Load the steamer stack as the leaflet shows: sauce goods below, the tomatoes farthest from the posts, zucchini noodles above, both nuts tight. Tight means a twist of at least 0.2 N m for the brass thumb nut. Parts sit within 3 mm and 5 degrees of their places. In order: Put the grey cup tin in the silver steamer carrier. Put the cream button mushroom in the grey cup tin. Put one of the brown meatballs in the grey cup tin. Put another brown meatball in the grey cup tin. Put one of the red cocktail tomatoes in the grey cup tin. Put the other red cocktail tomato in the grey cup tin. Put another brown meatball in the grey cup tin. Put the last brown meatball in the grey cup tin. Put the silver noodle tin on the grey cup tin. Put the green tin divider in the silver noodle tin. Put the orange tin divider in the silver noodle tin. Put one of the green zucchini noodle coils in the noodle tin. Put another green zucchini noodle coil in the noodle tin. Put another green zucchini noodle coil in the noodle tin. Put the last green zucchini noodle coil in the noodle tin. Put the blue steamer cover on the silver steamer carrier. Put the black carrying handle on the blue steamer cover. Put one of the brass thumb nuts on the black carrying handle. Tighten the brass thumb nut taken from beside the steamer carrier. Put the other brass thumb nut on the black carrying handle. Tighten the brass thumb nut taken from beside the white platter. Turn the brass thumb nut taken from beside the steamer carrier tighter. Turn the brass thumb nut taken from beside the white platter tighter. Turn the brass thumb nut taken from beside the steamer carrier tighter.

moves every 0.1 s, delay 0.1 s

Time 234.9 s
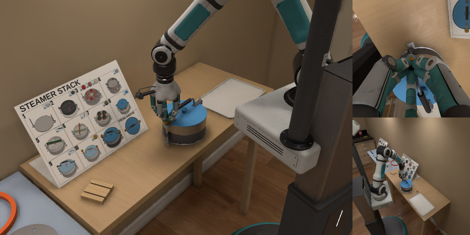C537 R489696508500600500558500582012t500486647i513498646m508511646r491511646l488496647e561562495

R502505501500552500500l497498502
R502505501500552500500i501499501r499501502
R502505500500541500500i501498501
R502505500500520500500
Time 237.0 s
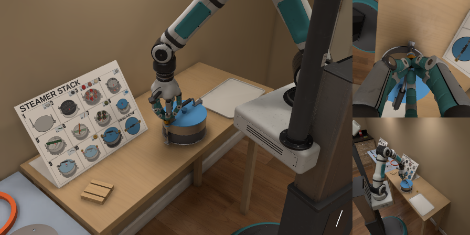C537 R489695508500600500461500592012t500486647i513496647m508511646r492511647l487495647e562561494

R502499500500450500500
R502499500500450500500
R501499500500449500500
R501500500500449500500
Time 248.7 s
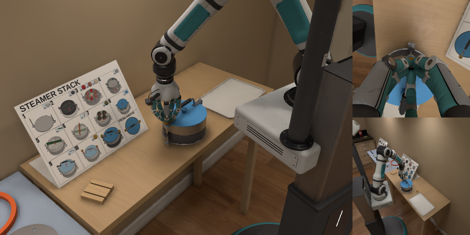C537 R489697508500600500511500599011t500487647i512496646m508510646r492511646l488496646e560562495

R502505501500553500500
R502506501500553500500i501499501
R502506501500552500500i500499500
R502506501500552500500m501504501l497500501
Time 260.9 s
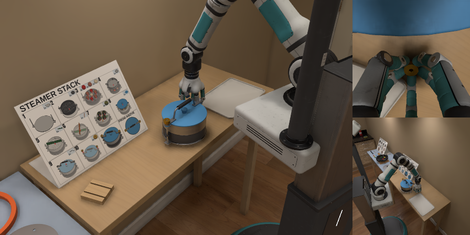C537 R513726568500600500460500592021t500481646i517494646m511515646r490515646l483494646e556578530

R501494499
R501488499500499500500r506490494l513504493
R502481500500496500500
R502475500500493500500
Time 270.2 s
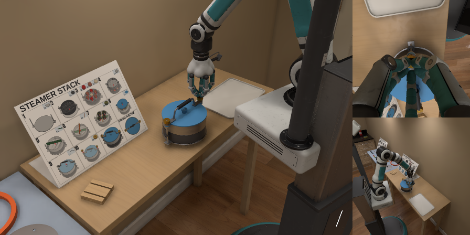C537 R521694545500600500497500400012t500486647i512496646m508511646r492511646l487496646e578557505

R502500500500451500500
R501500500500457500500
R501503499500475500500
R502506499
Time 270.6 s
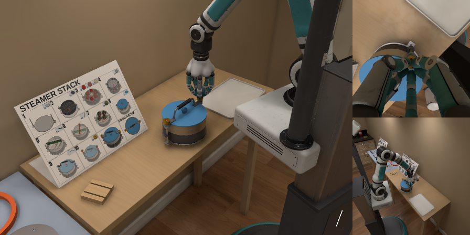C537 R521695545500600500559500419012t500486647i512496646m508511646r492511646l487496646e577557505

R502507500
R502505500500507501500
R502506500500526500500m500500501
R502506500500543500500i501500501r499499501
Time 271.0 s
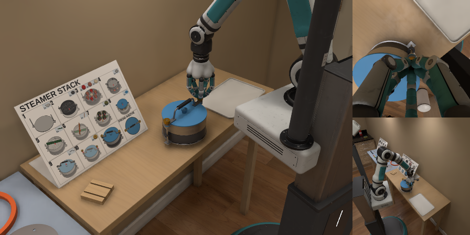C537 R521696545499600500554501416012t500486647i512495646m508511646r493511646l487496646e576557506

R502506500500551500500
R502506500499552500500
R502506500499552500500
R502506500500552499500i502501501
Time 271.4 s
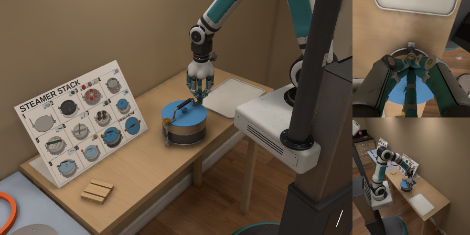C537 R521696545499600500483500402011t500486647i512495646m508510646r493511646l487496646e577557506

R502506500500552499500l500500501
R502506500500552500500i502502501m500502501
R502506500500552500500l499500501
R502506500499552500500
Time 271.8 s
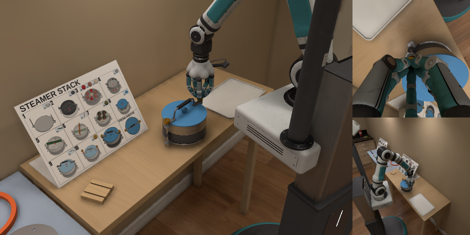C537 R521696545499600501419500442011t500486647i512495646m508510646r493510646l488496646e576557506

R502506499499552500500m499502501r498501501
R502506499499552500500
R502506499499552500500m499503501
R502506499499552500500i503502501r498501501
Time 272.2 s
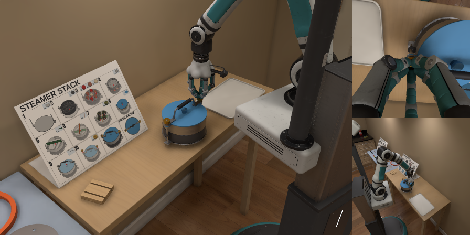C537 R521696545499600500401499515011t500486647i512495646m508510646r493510646l487496646e576557506

R502506499499552499500i503502501
R502506499499552500500i503502502
R502505499499552500500r498501501
R501505499499553500500
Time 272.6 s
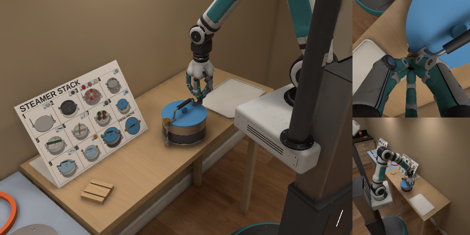C537 R521696545499600501440499580011t500486647i512496646m507511646r492511647l487496646e576557506

R501506499499553500500m500503501l499499501
R501506499499552500500
R501506499500552500500i504501502m501502502
R501506499500552500500
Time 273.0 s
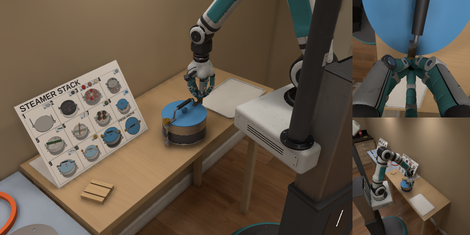C537 R521696545500600500514500599012t500486647i512497647m507511646r492511647l487496647e576557506

R501506500499552501500i505500502
R502506500499552501500m502502501
R502506499499552500500
R501506499499552500500r499500501
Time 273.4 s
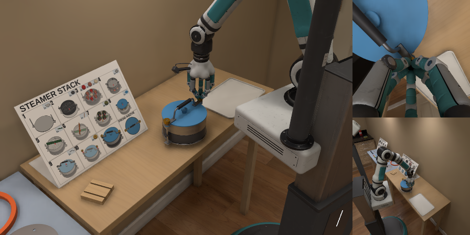C537 R521696545499600500579500561011t500486647i512497647m507511647r492511647l487496647e576557506

R501505499500552500500m502502501l499498501
R501505500500552500500i504499501
R501505500499551500500m502502501
R501505500499535500500
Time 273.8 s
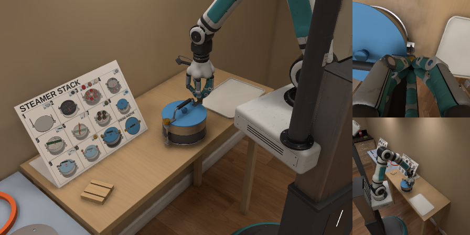C537 R521696545500600500599500489012t500486647i513497647m508511647r493511647l487496647e576557506

R501505500500514500500i504499502
Ri503498502
Rm502502502r497500501
hold
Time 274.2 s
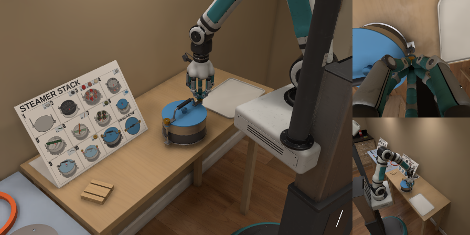C537 R521696545500600500595500468011t500486647i514497646m508511646r493511646l488496646e576557506

R501500500l498498502
R501495500500499500500
R501494501500483500500l498499501
R502496500500463501500i498500499m499499499r501500499l501501499
R502498500500453501500i497501499
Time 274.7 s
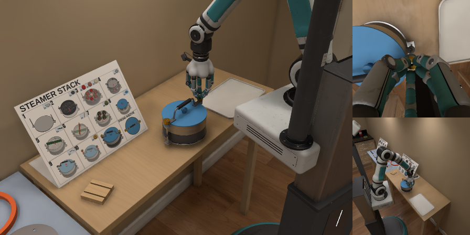C537 R521695545500600500599500486014t500486647i516495648m510513648r490511647l486494648e577557505

R502499500500450500500
R501499500500449500500i498501499m499499499r501500500
R501499500500449500500
R501499500500449500500
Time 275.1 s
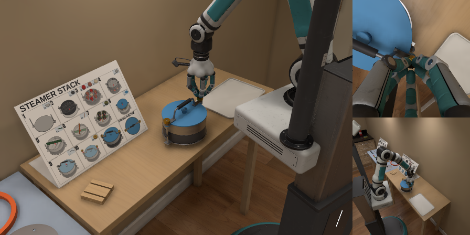C537 R521694545500600500581500558012t500486647i513496647m508511647r492511646l487495647e577557505

R501499499500449500500
R502500499500449500500
R502500500500449501500
R502499500500449501500
